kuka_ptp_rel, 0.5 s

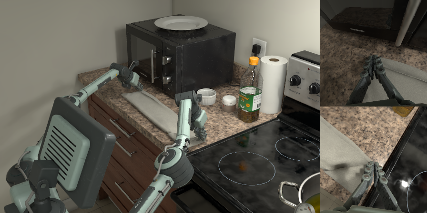R joints 110 -16 -104 36 -79 68 32, 732 199 20, 47 19 -86, 37 -93 0, 2. L joints 106 49 -112 25 -83 47 9, 766 727 18, 63 40 -67, 53 -85 0, 1. Torso joints 252. Camera -81 -768 804, 48 74 -46, 84 -55 -2

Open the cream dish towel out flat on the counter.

R: PTP_REL {A1 -0.01, A2 -0.03, A3 -0.07, A4 0.05, A5 -0.08, A6 -0.07, A7 0.13}
R: GRIP(25.1)
L: PTP_REL {A1 0.03, A2 0.04, A3 0.01, A4 0.10, A5 0.01, A6 0.02, A7 0.02}
L: GRIP(25.2)
